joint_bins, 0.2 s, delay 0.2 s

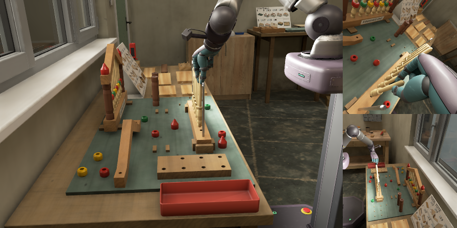R joints 39 49 67 119 94 -85 -36, 456 -29 250, 1 -3 -100, 30 -95 4, 1, tips 16 35 125, 17 56 126, 7 45 63, -10 43 56, -22 42 51. Torso joints 731. Base. Camera 583 987 510, -2 -94 -35, -100 3 -3

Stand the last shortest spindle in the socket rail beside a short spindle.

127 130 125 130 125 130 132 0 128 128 128 128 128 128 128 128 128 128 128 128 128 128 128 128 128 128 128
